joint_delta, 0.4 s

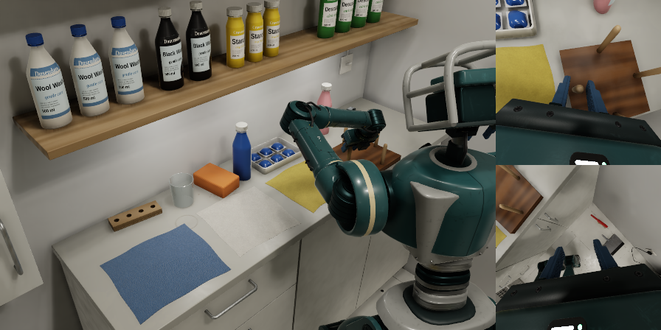R joints 137 86 -106 133 -81 97 -131, 341 -334 214, 34 0 -94, -3 -100 -1, 55. L joints 103 11 -108 93 -115 74 -84, 547 -1 85, 57 6 -82, 12 -99 1, 31. Torso joints 375. Base. Camera -704 632 916, 81 -17 -56, -20 -98 0

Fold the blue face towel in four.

R436315489477512435838500 L544545543530573553517504 B500500500
